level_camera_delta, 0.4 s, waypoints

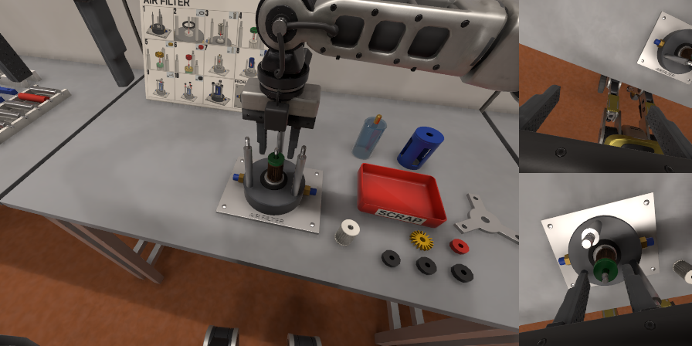R 33 285 298, 0 100 0, 97 0 -23, 42. L -204 108 233, 0 100 0, 100 0 -9, 110. Base. Head 5 50. Camera 422, 0 77 64, 100 0 0

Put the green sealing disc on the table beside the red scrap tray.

R501517500 B500500500 E500499
